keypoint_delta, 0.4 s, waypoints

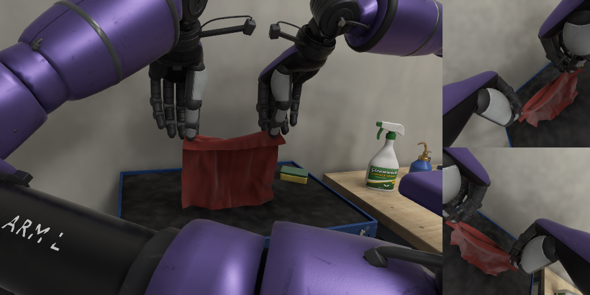R 155 207 798, -2 100 -2, -31 1 95, 0, tips 26 72 215, 37 95 219, 7 91 217, -22 90 213, -48 94 191. L -69 206 732, 4 100 -2, 16 -2 -99, 0, tips 26 -73 216, 37 -95 220, 7 -92 217, -22 -89 213, -48 -93 191. Camera 431, 2 32 95, 100 -5 0

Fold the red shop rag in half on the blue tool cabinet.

R480553574495501503496500503t502517494i499487495m500498499 L478554573500501500498500509t503482493i499514495m500502499
